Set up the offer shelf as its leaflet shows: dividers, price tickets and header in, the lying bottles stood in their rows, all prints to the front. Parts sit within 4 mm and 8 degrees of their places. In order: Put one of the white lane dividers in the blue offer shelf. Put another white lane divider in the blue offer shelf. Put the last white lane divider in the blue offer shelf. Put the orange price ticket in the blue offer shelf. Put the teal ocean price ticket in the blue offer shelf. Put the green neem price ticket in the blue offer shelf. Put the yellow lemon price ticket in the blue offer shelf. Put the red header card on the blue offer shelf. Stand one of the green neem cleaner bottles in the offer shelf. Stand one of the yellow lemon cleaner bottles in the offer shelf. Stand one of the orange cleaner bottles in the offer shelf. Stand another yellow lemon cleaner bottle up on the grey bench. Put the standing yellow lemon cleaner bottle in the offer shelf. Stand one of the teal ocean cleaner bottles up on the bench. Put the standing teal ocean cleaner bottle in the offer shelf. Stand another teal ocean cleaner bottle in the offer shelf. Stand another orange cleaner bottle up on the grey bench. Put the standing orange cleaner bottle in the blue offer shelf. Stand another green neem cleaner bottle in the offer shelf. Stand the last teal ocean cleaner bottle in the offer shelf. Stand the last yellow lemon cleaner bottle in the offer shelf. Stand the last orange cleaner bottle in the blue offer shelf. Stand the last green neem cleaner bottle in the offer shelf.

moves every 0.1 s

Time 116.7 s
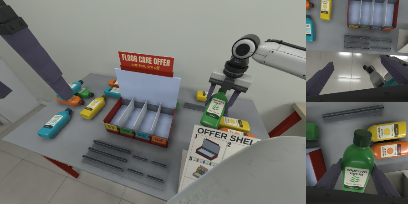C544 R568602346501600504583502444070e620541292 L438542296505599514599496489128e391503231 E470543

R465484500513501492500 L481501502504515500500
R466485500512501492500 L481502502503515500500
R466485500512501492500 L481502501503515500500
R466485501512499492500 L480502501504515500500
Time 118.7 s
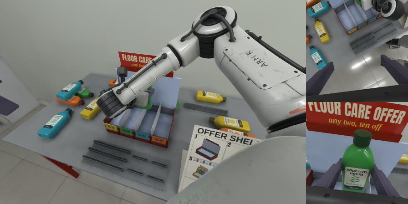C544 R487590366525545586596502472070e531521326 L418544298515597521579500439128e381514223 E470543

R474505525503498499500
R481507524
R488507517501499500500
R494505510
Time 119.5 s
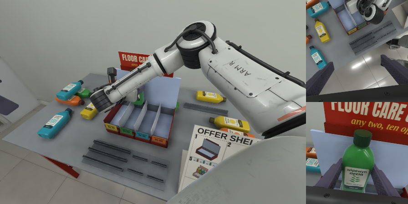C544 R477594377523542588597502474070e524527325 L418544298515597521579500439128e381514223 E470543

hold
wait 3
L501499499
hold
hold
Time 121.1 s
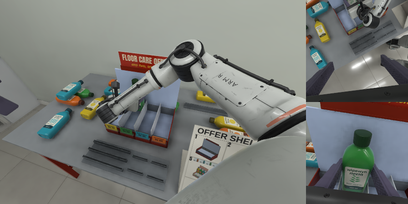C544 R477608377524541588596502473070e521537325 L418544298515597521579500439128e381513223 E470543

R500522499e492514497
R500516499
R500510499
R500504500
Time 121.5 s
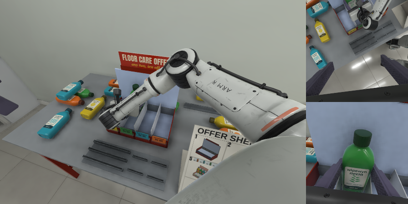C544 R477615377524541588596502473070e519542324 L418544298515597521579500439128e381514223 E470543

hold
hold
R500501499500500500520
hold
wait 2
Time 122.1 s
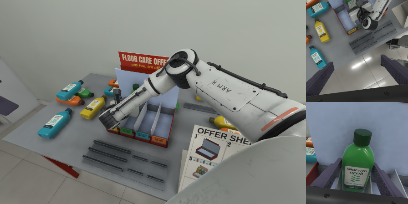C544 R477615377524541588596502473090e519542324 L418544298515597521579500439128e381514223 E470543

hold
hold
hold
hold
hold
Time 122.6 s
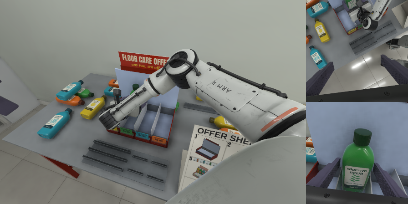C544 R477615377524541588596502473090e519542324 L418544298515597521579500439128e381514223 E470543

R499497496
R497493490
R494487481
R494482474500499499500
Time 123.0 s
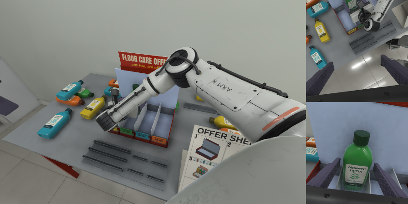C544 R476612372524541588596502473090e518541324 L418544298515597521579500439128e381514223 E470543

R500482474496496498500
R509486478491494496500e516476506
R517491485489492495500
R520495489487490494500
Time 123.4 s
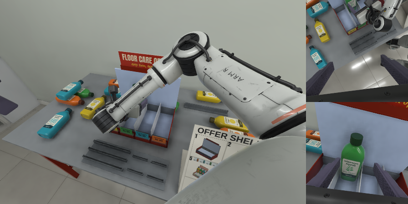C544 R478605363518549585598495483090e525531326 L418543298515597521579500439128e381513223 E470543

R522497491486489494500
R522497491486490494500
R522497490486490494500
R522497490487490494500e539483502
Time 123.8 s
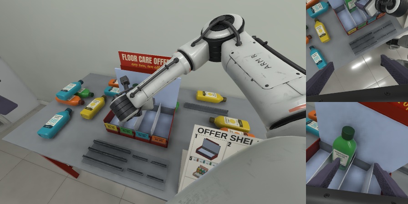C544 R488604358509565575599484501090e542524329 L418543298515597521579500439128e381513223 E470543

R523497490487490494500
R524497491486490494460
R526498492486489495500
R528499492486489495500
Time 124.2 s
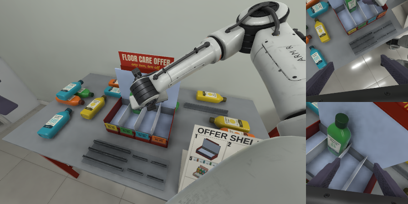C544 R498603354503578562595479522090e561519328 L418543298515597521579500439128e381513223 E470543

R531500492487490494500e544495491
R534501494487490494500
R537502494486489494500
R540502495486489494500e548515483
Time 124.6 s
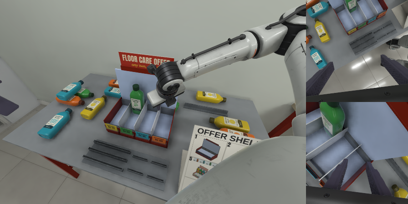C544 R513604351502589545588478541050e582519323 L418544298515597521579500439128e381514223 E470543

R540501495487490494500
R540501496487490493500
R540501496487489493500
R540502495486489494500
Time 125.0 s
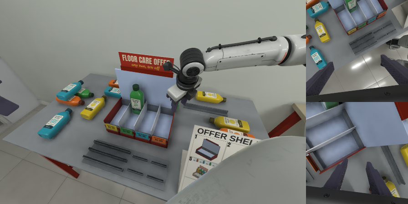C544 R530604349504596527578480559050e599526315 L418544298515597521579500439128e381514223 E470543

R540502496487489494500
R540502498487489494500e518516486
R539504501487489493500
R538507503486489493500
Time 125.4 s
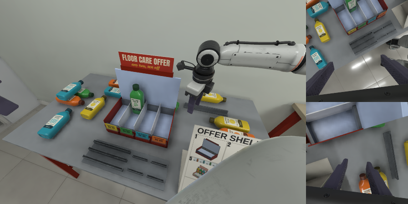C544 R548605348509599508565488575050e608532308 L418544298515597521579500439128e381514223 E470543

R536509507487489494500
R536512509487489494500
R535513511487489493500
R534513512487489493500
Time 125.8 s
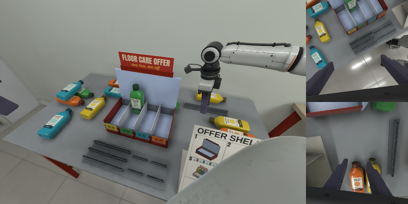C544 R563610351518598489551500586050e607533309 L418543298515597521579501439128e381514223 E470543

R534513512487489494500
R534515512487489494500
R529523515488489494500
R522532517490490495500
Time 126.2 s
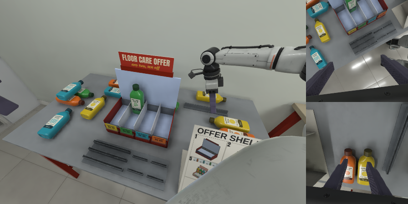C544 R578618357529592474538515592050e600534315 L418543298515597521579501439128e381514223 E470543

R512537516493492496500
R505535514495495497500
R501526509497497498500
R500516505499498499500
